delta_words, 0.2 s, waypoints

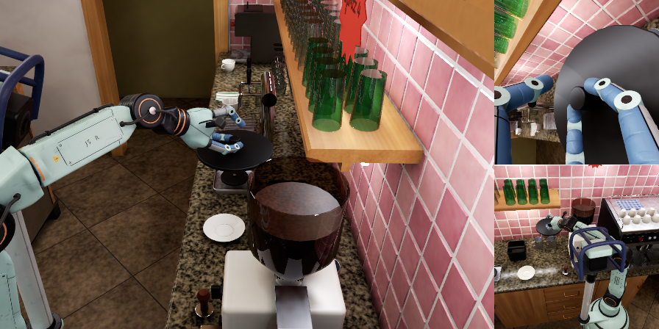R -29 492 865, 72 50 47, -42 86 -28, 37, tips 0 -38 146, 19 8 151, -19 8 151. Camera 1011, 1 55 84, 100 -1 0

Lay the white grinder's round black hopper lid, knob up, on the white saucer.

R left 7 down 46 away 28 ccw 4 close 15t500500500i484497495m516497495
